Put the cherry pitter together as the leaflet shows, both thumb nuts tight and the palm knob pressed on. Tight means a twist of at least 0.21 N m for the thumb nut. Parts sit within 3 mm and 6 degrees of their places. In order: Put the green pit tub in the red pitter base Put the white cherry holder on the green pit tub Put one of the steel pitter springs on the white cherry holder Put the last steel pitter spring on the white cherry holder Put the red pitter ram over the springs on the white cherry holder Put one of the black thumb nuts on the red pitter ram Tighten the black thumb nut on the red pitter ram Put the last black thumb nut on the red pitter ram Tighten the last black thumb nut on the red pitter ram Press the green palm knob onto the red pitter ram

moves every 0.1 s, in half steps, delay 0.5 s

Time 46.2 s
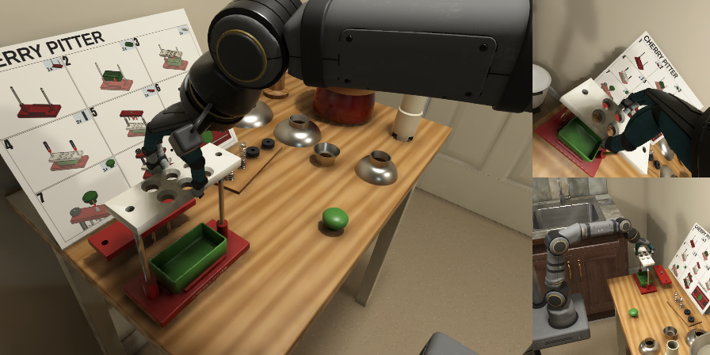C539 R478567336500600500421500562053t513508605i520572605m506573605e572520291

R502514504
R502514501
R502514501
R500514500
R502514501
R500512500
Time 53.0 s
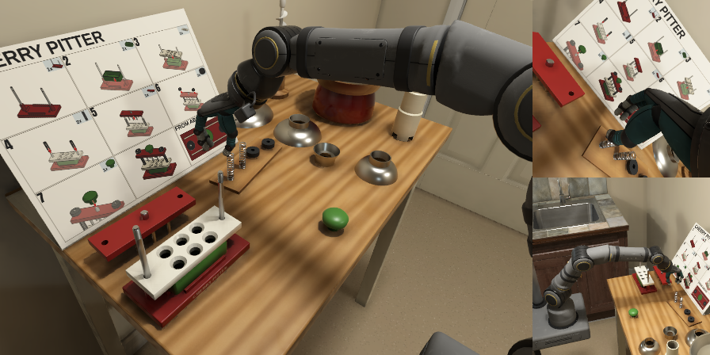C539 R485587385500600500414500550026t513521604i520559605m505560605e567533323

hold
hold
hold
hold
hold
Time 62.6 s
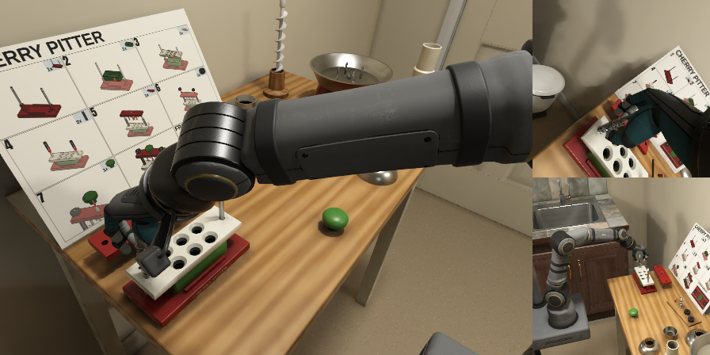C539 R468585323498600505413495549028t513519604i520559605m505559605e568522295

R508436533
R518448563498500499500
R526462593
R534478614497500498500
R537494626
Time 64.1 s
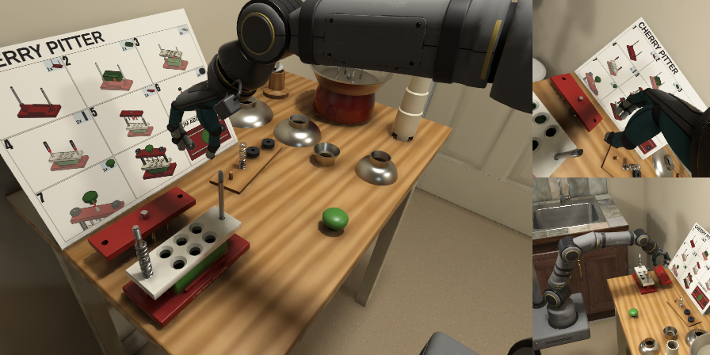C539 R480574364499600502413498549034t513516604i520562605m505562605e569524308

R536536586
R526528566
R518518543
hold
hold
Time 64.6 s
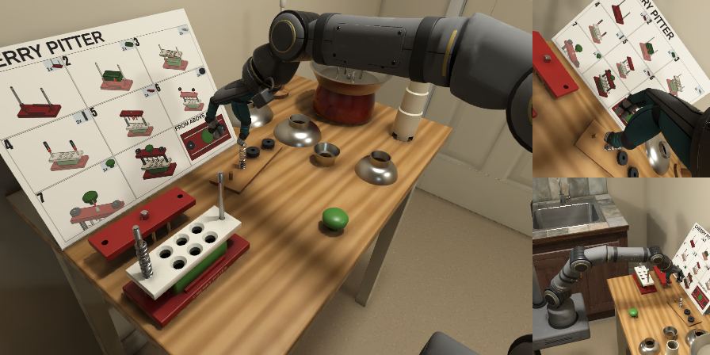C539 R490584389500600501413500549034t513516604i520562605m505562605e570532323

hold
hold
hold
hold
hold
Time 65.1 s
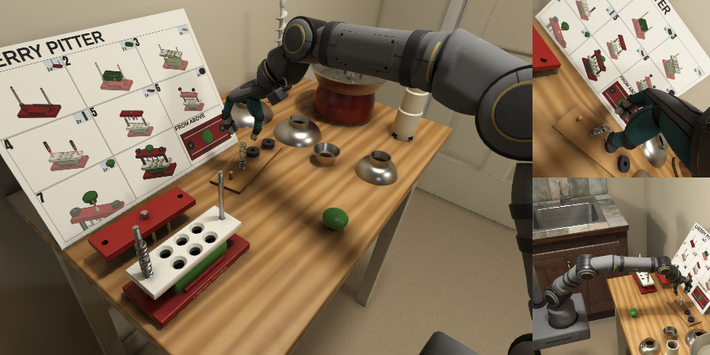C539 R495588400500600501413500549034t513516604i520562605m505562605e570538331

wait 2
R500516500
R500534503
R502546501
R502546501t500503500i500498500m500498500
R500536500t500505500i500496500m500495500
R500526500i500496500
Rt500504500i500496500m500495500
R499506502500502500500t500503500i500496500m500495500
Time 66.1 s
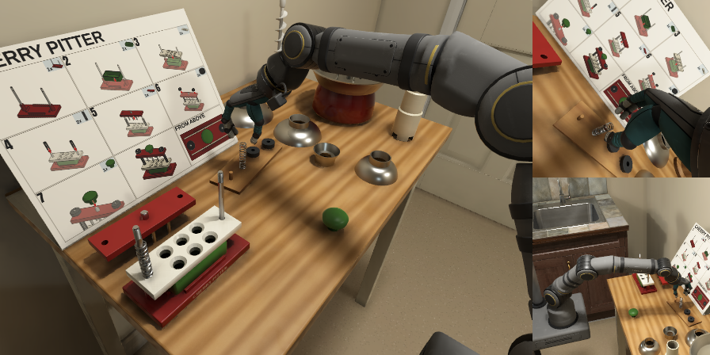C539 R495593400500600501413500549034t513516604i520562605m505562605e570539332

Rt500503500i500496500m500495500
R499500502500500500500t499503500i500496500m500495500
Rt499503500i500496500m500495500
Rt500503500i500496500m500495500
Rt500503500i500496500m500496500
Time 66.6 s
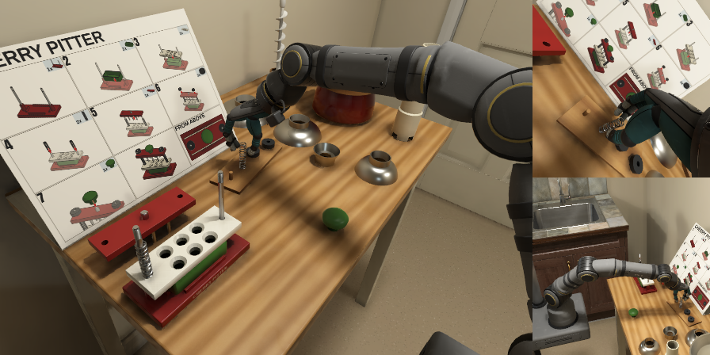C539 R495598400500600501413500549024t513521604i520558605m505557605e570540332

Rt500504500i500496500m500497500
Rt500504500i500496500
Rt500504500
Rt500503499i500499499m500498499
Rt501508497i499496498m500495498
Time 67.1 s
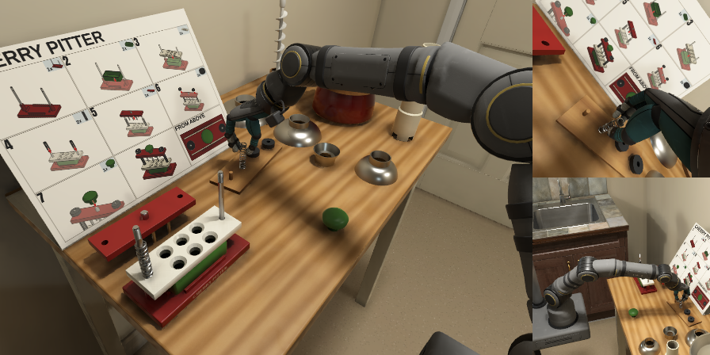C539 R495598400500600501413500549013t513525604i520552605m505550605e570540332

R500490500t502513495i499494497m499493496
R500472500t502513495
R500452497t501513496i499493498m499494497
R500438490e504490491
R498430472i498493498
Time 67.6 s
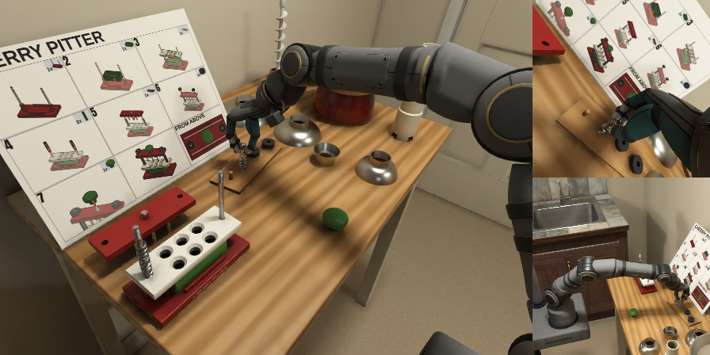C539 R495598400500600501413500549009t513527605i520549605m505548605e570540332

R494422446499500502500
R489418420
R487416402
R487420392502500501500
R488424387500500503500
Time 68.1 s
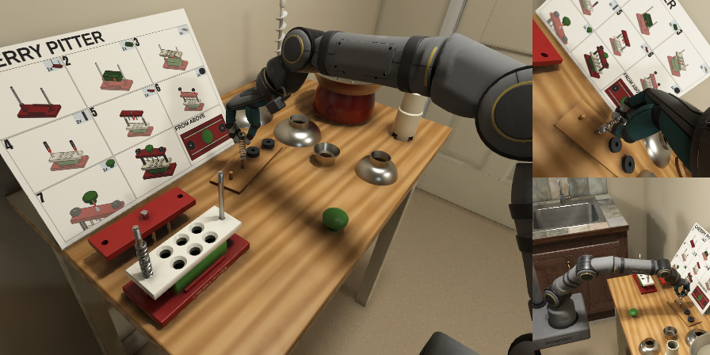C539 R495589399500600501413500549005t514530604i520549605m505546604e571538330

R486428383500500503500
R487430382500500503500
R488434385500500503500t499511496
R488440395500500503500
R489450413500500503500
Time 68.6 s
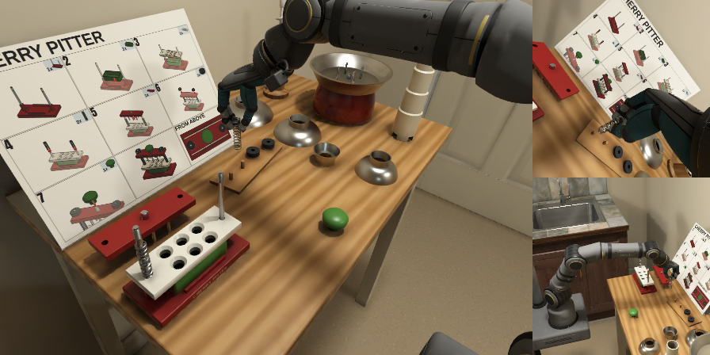C539 R493572379499600501413498549005t514530604i520549605m505546604e573527315

R491462434
R495474456
hold
hold
hold
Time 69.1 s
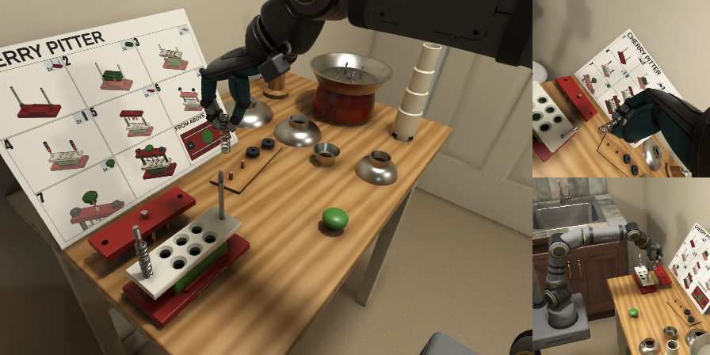C539 R490559356496600503413495549005t513530604i520549605m505546604e574520295

hold
hold
hold
hold
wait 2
R502502501
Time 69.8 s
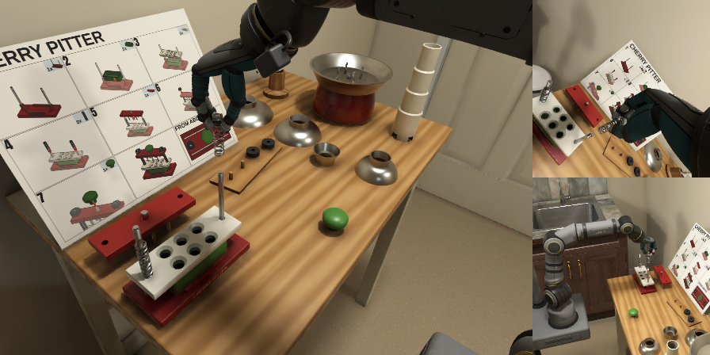C539 R489555351496600502413495549005t513530604i520549605m505546604e574520290

R502506501499500502500
R502510501t498511496i499492497
R500514503
R500514503499500502500
R500514503
R500514500
R500514500
R500514500
R500516503t501511496
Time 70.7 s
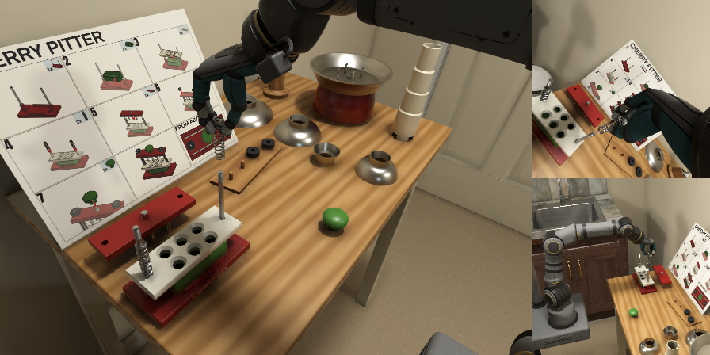C539 R489558351495600502413495549005t511530604i521548605m505547605e574520289

R500514503
R500514503
R500512500
R500514500
R500512500
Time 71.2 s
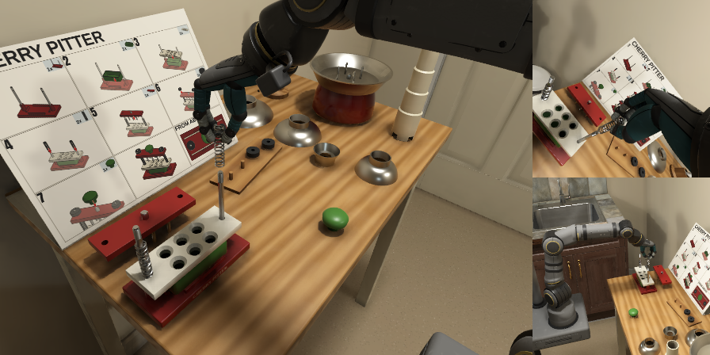C539 R489561351495600502413494549005t511530604i521548605m505547605e574520289

R499512502
Rt502512496i498493497
hold
hold
hold
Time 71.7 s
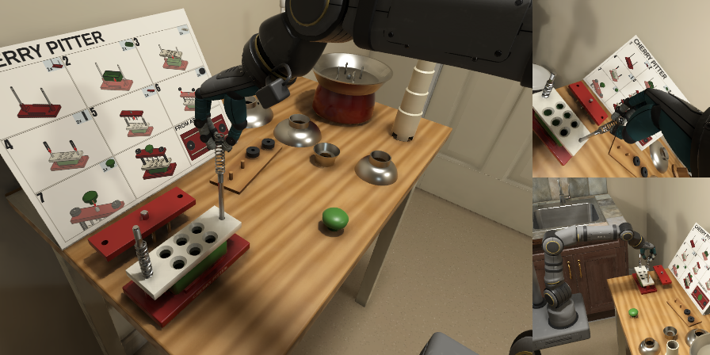C539 R489563351494600502413494549005t511530603i521547605m505547605e574520289

R502520501
R502542501
R502566501
R502578501
R502578501
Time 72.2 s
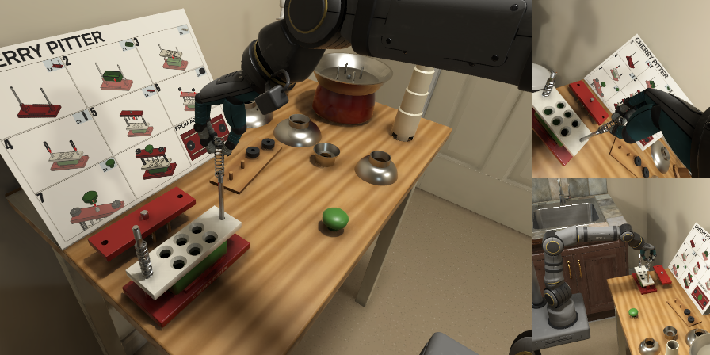C539 R489565351495600502413494549005t512529604i520547605m505547605e574520289

R500572500
R500554500
R499538502t502509497i498495498m500496498
R499522502t501503499i499498499m500498499
Rt500499500i500501500m500501500
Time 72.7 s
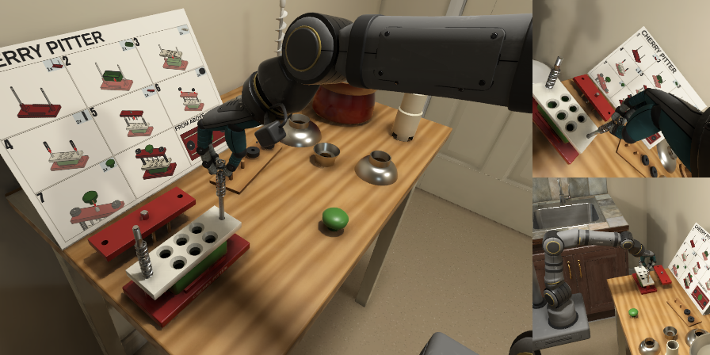C539 R490575351495600502413495549005t512529604i520547604m505547605e574520289

Rt499499500m500502500
Rt499498500i500502500m500502500
Rt500498500i500502500m500503500
Rt500494500i500506500m500508500
Rt501492500i500509500m500511500
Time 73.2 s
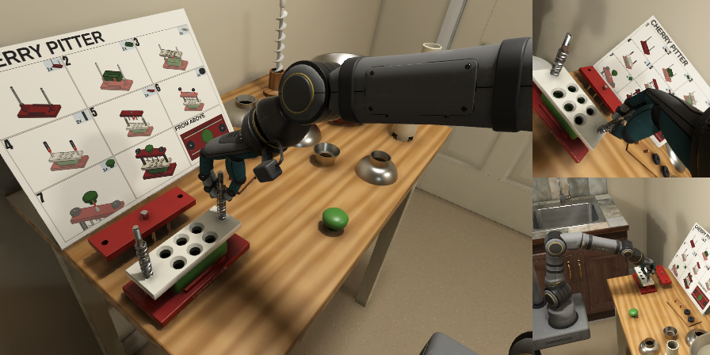C539 R489585351494600502413494549007t512528604i520549605m504547605e574520292

Rt501494500
Rm501505501
hold
R502488501t500499501i500501501
R502468501
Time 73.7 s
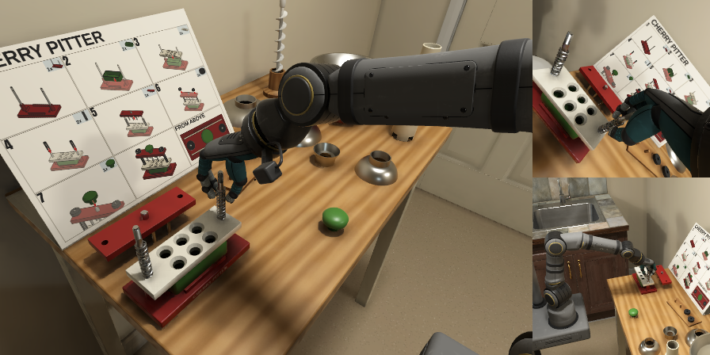C539 R489585351494600502413494549016t512524604i520553605m505553605e574520292

R500444503t500494501i500506501m500506500
R499426502t500489500i500511500m500511500
R489424502497504500500t500484500i500516500m500516500
R474438501494510501500t500483500i500516500m500516500
R450466501490516503500
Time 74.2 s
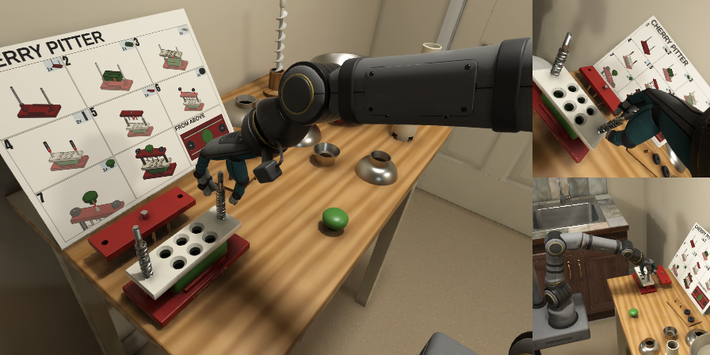C539 R490583351494600502413494549028t512519605i520560605m505560606e574520291

R426500503488516503500i500505499
R408532505484514505500
R398562507484512505500e453536609
R399578510485512507500e442542596
R407582512487512508500e437546576
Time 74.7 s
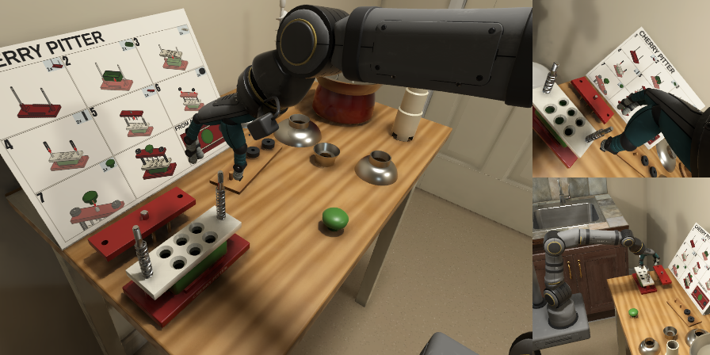C539 R487571351494600500415495552062t512503605i520577606m506577606e574520290

R426572510488512506500e444542553
R445554507491510506500
R466536505
R482518504498502503500
hold
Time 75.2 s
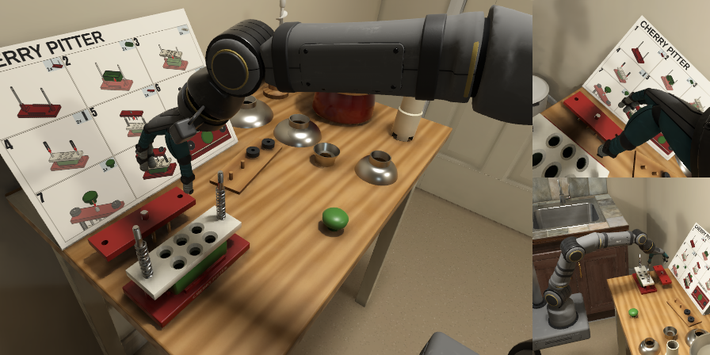C539 R466581352491599489421499561069t512498605i520580605m506580606e564527313

hold
hold
hold
hold
hold
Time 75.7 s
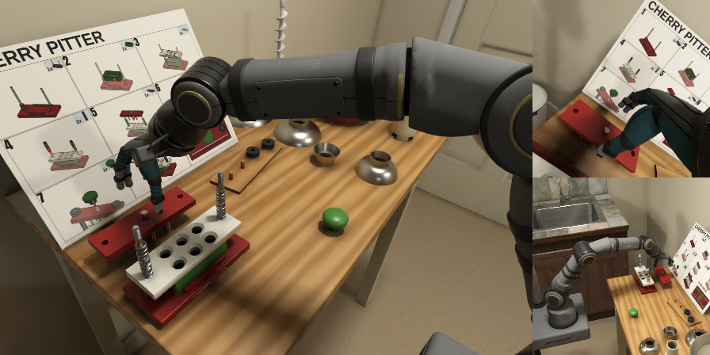C539 R459589352488598485424500565069t512498605i520580605m506580606e558532317

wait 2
R502520501
R503542500
R503560500
R503560500
R502548501
R500534503t500501499i500496500m500498499
R500520503t500507499i500490500m500492499
Rt500510500i500487501m500489500
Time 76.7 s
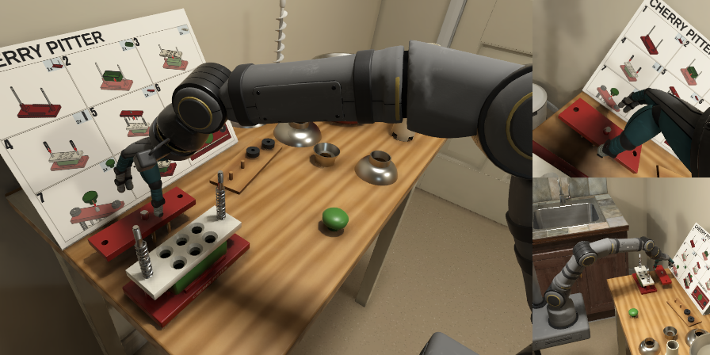C539 R459593352488598485424500565069t512498605i520580605m506580606e558533318

Rt500512500i500487500m500488500
Rt500512500i500495500m500488500
Rt500501500i499500500m500501500
Rt501508500i499497500m500499500
Rt501517498i499492499m500495498
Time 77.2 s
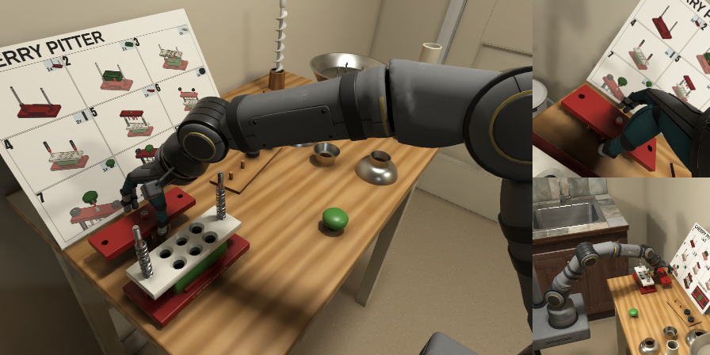C539 R459601353488598485424500565061t513502604i520574605m505576605e557534319

Rt501521497i499490499m500491498
Ri499489498
Rt502522496i499486498m499488498
R500488500
R502468501
R507438498
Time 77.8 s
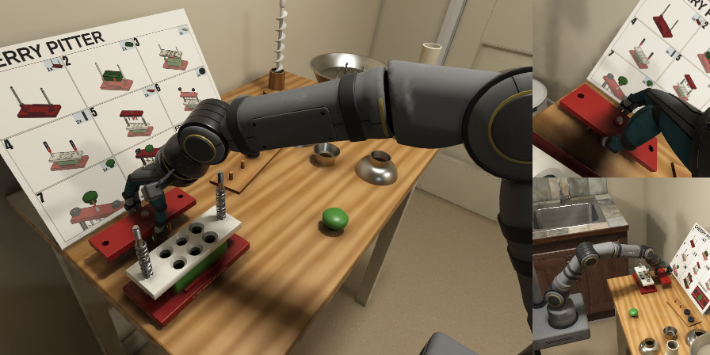C539 R459601353487598485424500565045t512510605i520567605m506568605e557534319

R517410490500498500500
R529390481
R538380471
R546384464500498500500
R552394459500496500500
R556416454
